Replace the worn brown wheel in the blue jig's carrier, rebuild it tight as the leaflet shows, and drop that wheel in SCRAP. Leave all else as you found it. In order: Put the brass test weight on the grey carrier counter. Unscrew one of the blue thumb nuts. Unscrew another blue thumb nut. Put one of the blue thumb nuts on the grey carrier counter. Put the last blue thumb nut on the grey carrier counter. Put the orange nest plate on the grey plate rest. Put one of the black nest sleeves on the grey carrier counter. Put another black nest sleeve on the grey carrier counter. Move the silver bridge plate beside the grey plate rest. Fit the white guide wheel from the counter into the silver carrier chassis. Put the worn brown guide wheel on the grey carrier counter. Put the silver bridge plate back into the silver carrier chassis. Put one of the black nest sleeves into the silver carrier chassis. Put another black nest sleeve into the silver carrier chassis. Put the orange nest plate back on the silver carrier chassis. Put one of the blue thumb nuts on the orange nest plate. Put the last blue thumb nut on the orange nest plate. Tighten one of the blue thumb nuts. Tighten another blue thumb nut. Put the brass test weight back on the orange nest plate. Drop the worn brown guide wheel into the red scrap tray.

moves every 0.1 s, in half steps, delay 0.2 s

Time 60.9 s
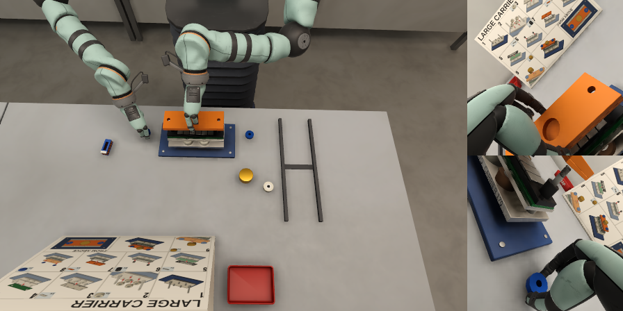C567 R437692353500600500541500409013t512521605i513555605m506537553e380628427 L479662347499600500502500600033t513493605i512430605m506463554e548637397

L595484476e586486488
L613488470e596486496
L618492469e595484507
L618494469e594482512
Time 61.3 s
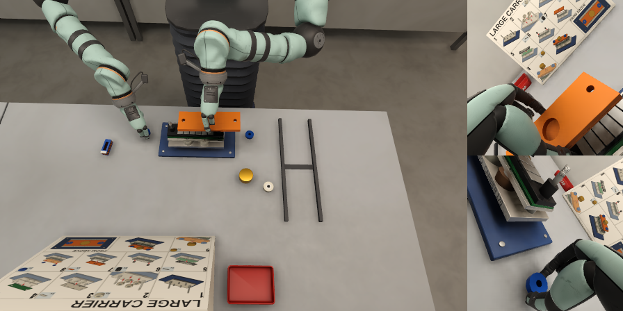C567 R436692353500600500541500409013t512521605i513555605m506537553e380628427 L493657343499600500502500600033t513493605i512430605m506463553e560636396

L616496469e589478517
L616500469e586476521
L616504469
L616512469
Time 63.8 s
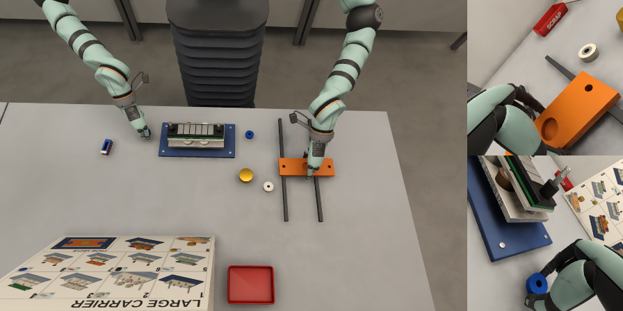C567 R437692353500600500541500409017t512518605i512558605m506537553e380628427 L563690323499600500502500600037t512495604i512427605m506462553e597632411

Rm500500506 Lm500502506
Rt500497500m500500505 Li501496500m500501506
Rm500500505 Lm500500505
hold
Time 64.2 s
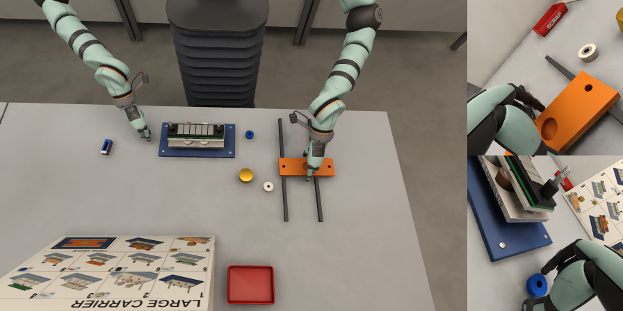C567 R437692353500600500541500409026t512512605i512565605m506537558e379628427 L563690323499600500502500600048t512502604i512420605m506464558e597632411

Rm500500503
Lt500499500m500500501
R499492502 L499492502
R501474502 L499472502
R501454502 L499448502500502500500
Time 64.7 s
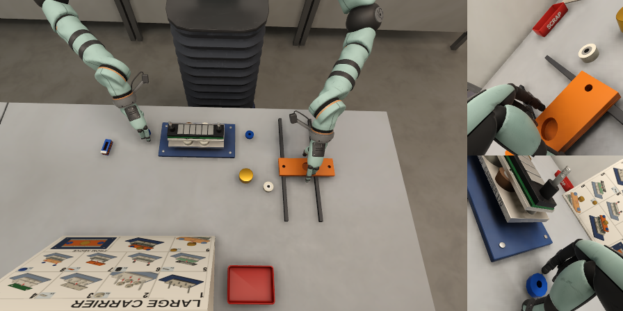C567 R437692353500600500541500409027t512512605i512566605m506537562e379628427 L563690323499600500502500600049t512503604i513419605m506464562e597632411

R502430501 L493418504500504500500
R504408501500502500500 L479396509500506500500e526462488
R513394499 L454396519500510500500
R526392495500502500500 L428408529500512500500
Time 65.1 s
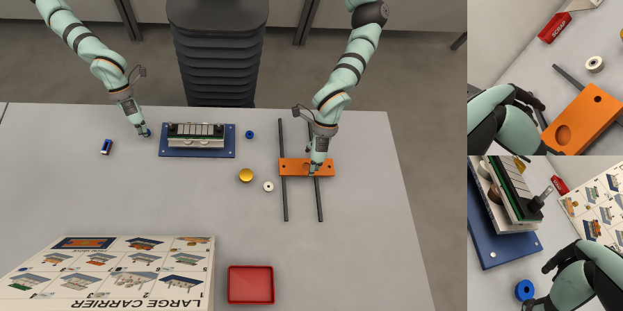C567 R437683353499600500541500409027t512512605i512566605m506537562e377624426 L562679323499600500503500600048t513502604i513419605m506464562e600629411

R546412491500504500500 L406430535502514501500
R561438487502508501500 L390452539502520501500
R577470483502508501500 L385474542500520500500
R585498483500508500500 L382488545500518500500
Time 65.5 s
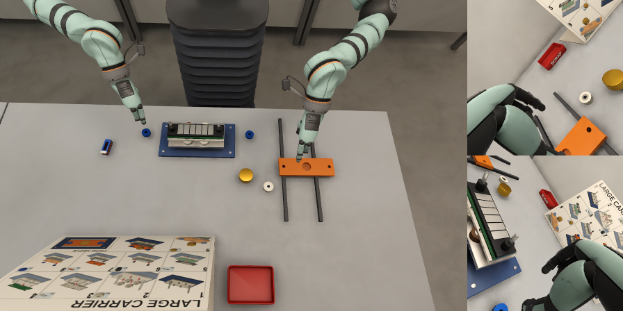C567 R443661352499600499539500408027t512512605i512566605m506537562e375617419 L547660329499600500512500599048t513502604i513419605m506464562e600624407

R565524490 L381494545502518501500
R538538496498502499500 L381500545502518501500
R516540500 L385506544500516500500
R503536503 L396514541500512500500
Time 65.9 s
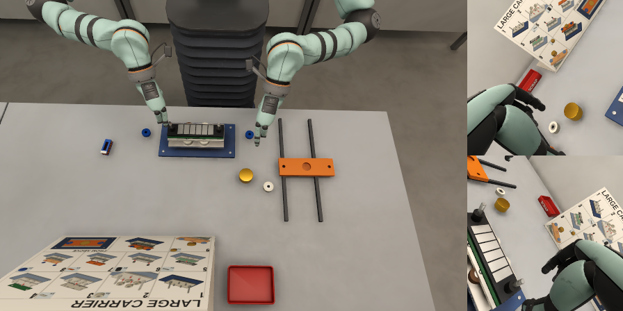C567 R459661348499600501533501406027t512512605i512566605m506537562e388624408 L521657338500600500526500597048t513502604i513419605m506464562e589628400

R499520504 L423524531499508502500
R499504502 L454532519499504502500
R502498501500500500500 L481538509
L499536504
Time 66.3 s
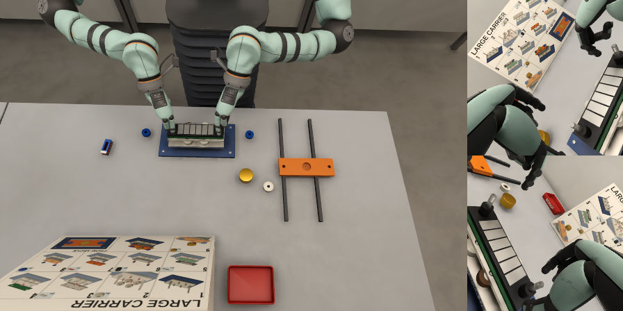C567 R461668348499600500533500406027t512512605i512566605m506537562e391628409 L499661346500600500535500594048t513502604i513419605m506464562e574633397

L503520503
hold
L501498502
hold
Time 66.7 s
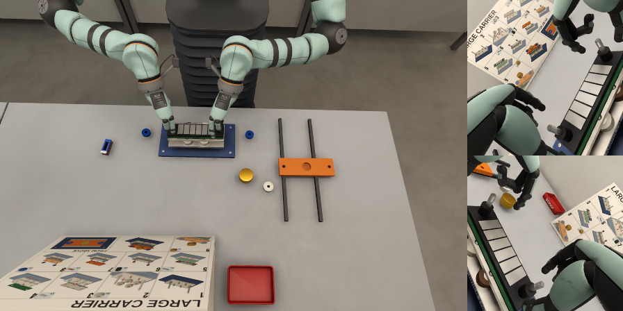C567 R461668347500600500533500406027t512512605i512566605m506537562e391628409 L496668347500600500535500594048t513502604i513419605m506464562e572636399

hold
hold
R501508502t500505500i500495500 L502508501t500494500i500506500
R499518502 L500518500500502500500t500489500i500511500
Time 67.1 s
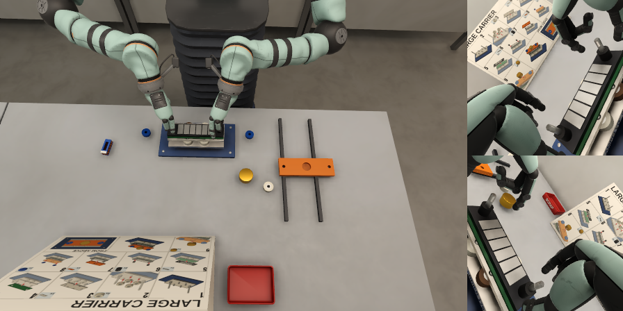C567 R461668348500600500533500406027t512512605i512566605m506537562e391628409 L496668347500600500535500593048t513502604i513419605m506464562e572636399

R499520504t501502500i501499500 L499520502t500488500i500512500
R499518504t501506499i501495499m500500499 L501518502t500489500i500511500
R499510502t500502500i500499500m499500500 Lt500490500i500510500
Rt500503500i500496500 L499500502t500492500i500505500
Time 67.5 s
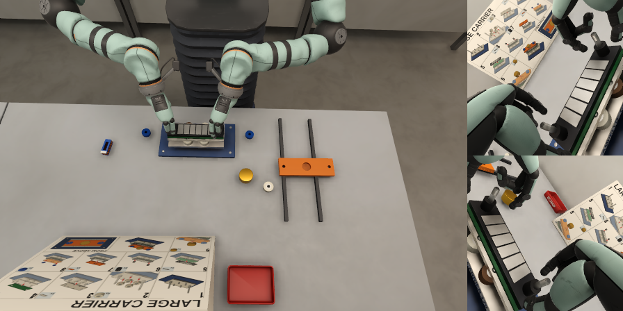C567 R461672348500600500533500406021t512516605i512562605m506537562e391629410 L496672347500600500536500593034t512493605i513429605m506464562e572637400

Rt500506499i500493499m500500498 Lt500498500i500504500
Rt500499500i500501500m500500501 Lt500498500i500502500
Li500504500
Lt501492498i501510498m500500499
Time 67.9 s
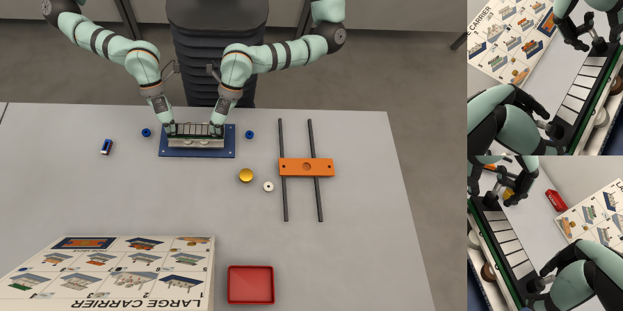C567 R461674348500600500533500406016t513519604i513559605m505537562e391630411 L496673347500600500536500593021t512484605i513437605m506464562e572637400

Lt501484497i502517496m500500497
Lt500500501i500498500m500500501
L499498502t500505501
Rm501499500 Lt500508501i499489502m499500503
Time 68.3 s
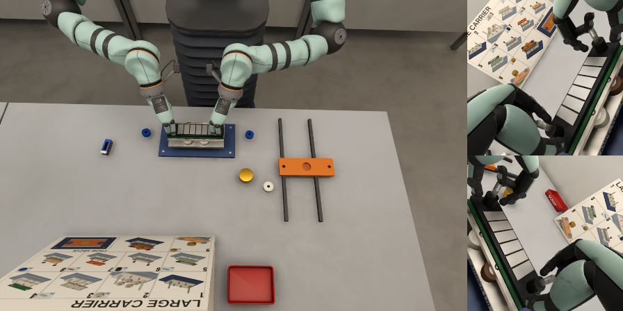C567 R461674348500600500533500406019t513518604i513561605m505537563e391630411 L496673347500600500536500593009t513478603i514447604m506464561e572637400

Lt500504500i499495501
hold
Rt500505500i500496500 Lt500493500i500506500m500500499
Rm499500500 Lt500494500
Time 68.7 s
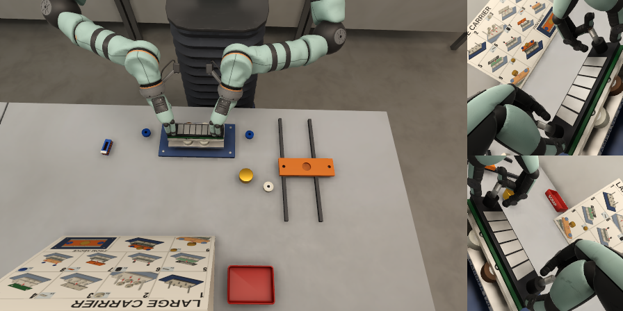C567 R461674348500600500533500406019t513517604i513561605m506536563e391630411 L496674347500600500536500593019t513483604i513438606m505464563e572637400

Ri500496500 Li500507500
R501496504t500504500i500496500 Lt500495500i500506500
Rt500504500i500496500 Li500506500
Ri500496500 Lt500496500i501507500
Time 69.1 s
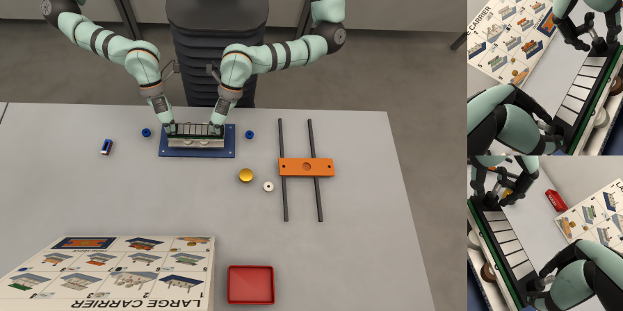C567 R461674348500600500533500406012t513522604i513558605m505536563e391630411 L496674347500600500536500593010t513477604i513444606m505464562e572637400

Rt500504500i500496500 Lt500501500i501507500
Rt500504500i500496500 Lt500498499i500504499
Rt500504500i500495500 Lt500493498i500507497m500500499
Rt500502499i500497499m500500499 Lt501489497i501507497m500500497
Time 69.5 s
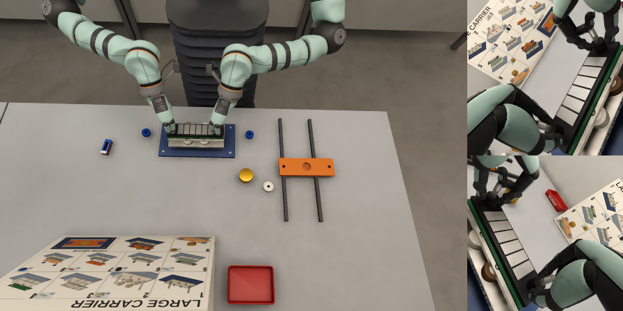C567 R461674348500600500533500406006t513526604i513553605m505536563e391630411 L496674347500600500536500593007t513476605i513450607m505464562e572637400

Rt501506498i501493498m500500498
Rt500507497i501493497m500500497 Li501508498
R501488502i501494498 L501484502m500500497
R501470502t500508498i501493498m500500497 L501462504e502490486
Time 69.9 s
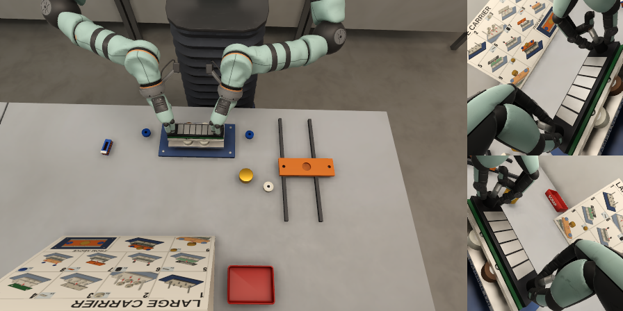C567 R461674348500600500533500406005t513527604i513552605m505536562e391630411 L496674347500600500536500593005t513475604i513450606m505463560e572637400

R501450502m500500497 L501444502t500493499i501507498m500500497e501484482
R499434502t501505499i501496499 L504432501t500494499i501506498e499482479
R488434497m500500497 L525434492m500500498
R470448490t501506499i501494499 L557452480
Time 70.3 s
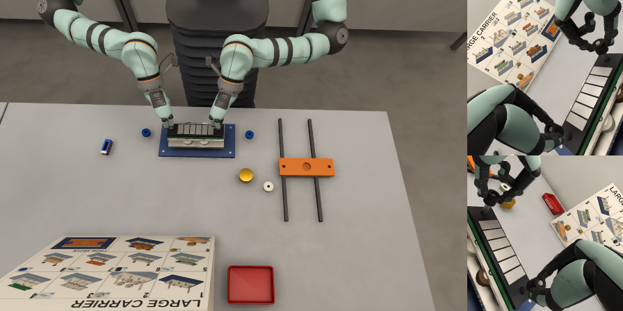C567 R461666348500600500533500406005t512527604i513552605m505537559e390628409 L496665347500600500536500593005t513475604i513450606m505463557e572635398

R444464483t500505499i500495499m500500498 L579476473t501492498i501508497
R422482475 L589504470t501491498i501509497m500500499
R416510474500502500500 L582542472t501490497i502510497m500500498
R425542478t501506499i501494498 L561582479t501488497
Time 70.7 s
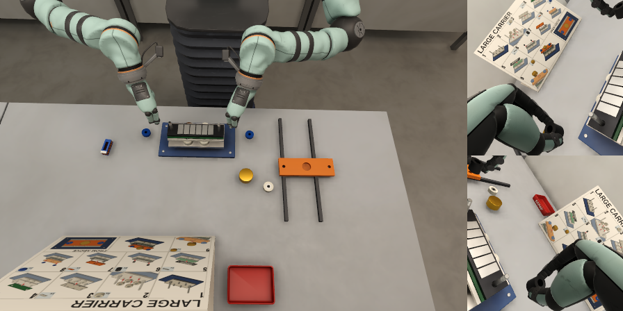C567 R451656345500600500533500406005t513527604i513552606m505537556e384621408 L509657342499600500536500593005t513475605i513450606m505463556e581630397

R444572483t501507498i501493498 L538606489t501487496i502511496m500499498
R464594488t501508498i501492498m500501498 L520612495
R481600495t501509497i501491497 L508596500498498499500t501488497i501512496
R494594500t501510497i501490497 L501568502t501489497
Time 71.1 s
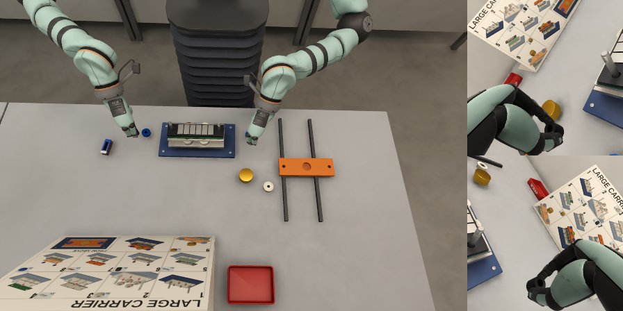C567 R437668339500600500532500405005t513527605i513552605m505537556e378619415 L521676338500600501536499593005t513474604i514450606m505462554e589632404

R499574504498500499500i502489496m500500498 L499542502498500499500
R503548505t501511497 L499528504
R503530503 L499516504t501492498i502509497
R501522502t501509497i501492497 Lt501495499i501506498
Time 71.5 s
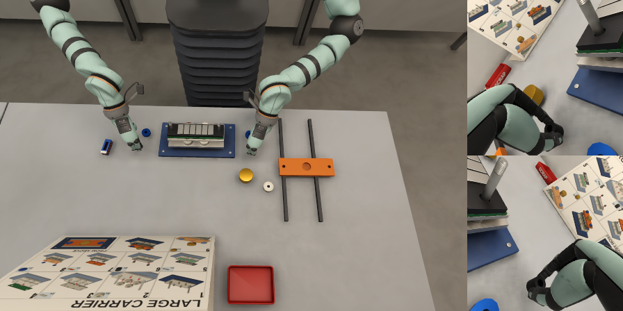C567 R434687339500600500532500405005t513527604i513551605m505538553e383627418 L522690337500600500536500593005t513474605i513450606m505462553e586637408

R501514502t501506499i501495499 Lm500501501
Rt500505499i500496499m500500502 Lm500501502
hold
Rm500500503
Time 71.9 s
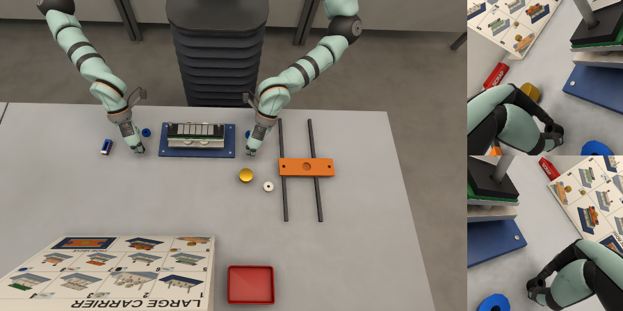C567 R435692339500600500532500405005t513527605i513552605m505537553e385630419 L521692337500600500536500593006t513475605i513450606m505462554e585638408

hold
Rt500502499i500497499m500500501 Lt500497499i500503499
Rt501500500i500499500m500500499 Lt500499500i500501500
Rt500499500i500501500 Lt500501500i500499500
Rt500498500i500502500 Lt500502500i500498500
Rt500498500i500503500 Lt500502500i500498500
Rt500497500i500503500 Lt500503500i499497500
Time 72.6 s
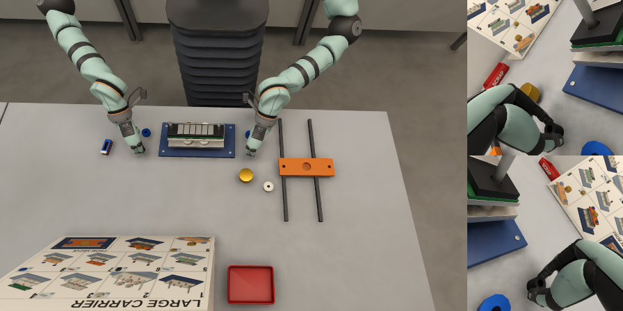C567 R435692339500600500532500405007t513526605i513553606m505537554e385630419 L521692337500600500536500593007t513476605i513448606m505463555e585638408

Rt500492500i500508500m500500502 Lt500507500i500491500m500500502
Rt500487500i500512500m500501503 Lt500512500i500487500m500501504
Rt500483500i500516500m500500505 Lt500516499i500483499m500500504
Rt500482500i500518500m500500505 Lt500518499i500482499m500500504
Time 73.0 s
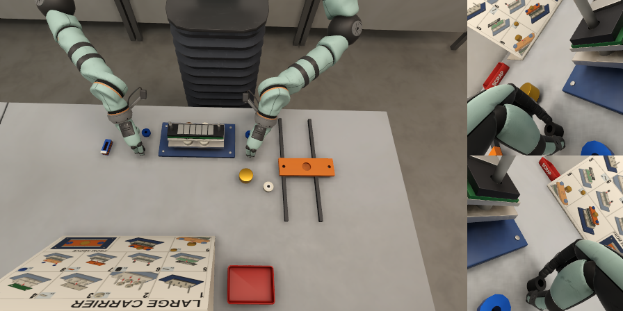C567 R435692339500600500532500405015t512521605i513559606m505537555e385630419 L521692337500600500536500593015t513481605i513443606m505463556e585638408

Rt500483500i500516500 Lt500517500i500483500m500500504
Rm500499503 Lt500511500i500488500
hold
hold
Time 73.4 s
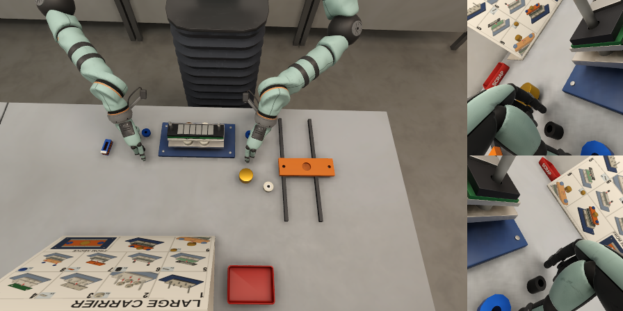C567 R435692339500600500532500405046t512500605i513580606m505537560e385630419 L521692337500600500536500593046t513501605i513421606m505463561e585638408

Rm500500501
hold
R501486502 L501486502
R501466502 L501468502
R507450504502504492500 L495450505502498507500
R518440509503510480500 L482440512503492519500e513490499
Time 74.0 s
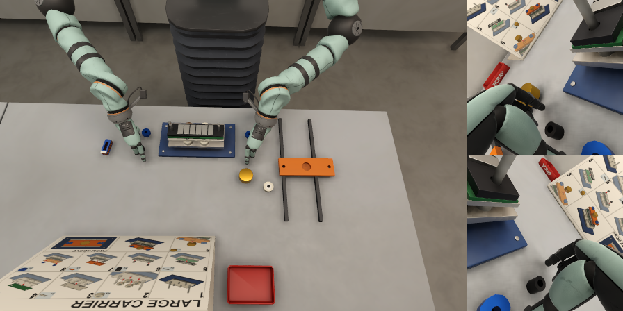C567 R435691339500600500532500405051t512496605i513582606m505536562e385629419 L522691337500600500536500593050t513504605i513418605m505464562e585638408

R527448515504514470500 L475448516506484531500
R530468518506518462500 L472468520508480539500
R532484519508520455500 L468484520509478546500
R536492520506522452500 L465490522508478548500
